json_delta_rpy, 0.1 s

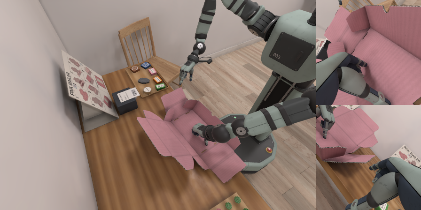R 479 -259 896, 28 24 -93, 91 26 33, 60, tips 13 -10 103, 13 89 104, 5 37 62, -8 34 56. L 584 36 811, 1 -1 -100, -10 100 -1, 59, tips 12 10 103, 10 -86 104, 5 -37 61, -8 -34 54. Base. Camera 907 317 1528, -25 -60 -76, -89 45 -6

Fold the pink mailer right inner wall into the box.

{"right": {"position": {"x": -2.0, "y": 0.8, "z": -5.9}, "rotation": {"roll": 0.9, "pitch": -0.4, "yaw": -2.7}}, "left": {"grip": 0.68}}
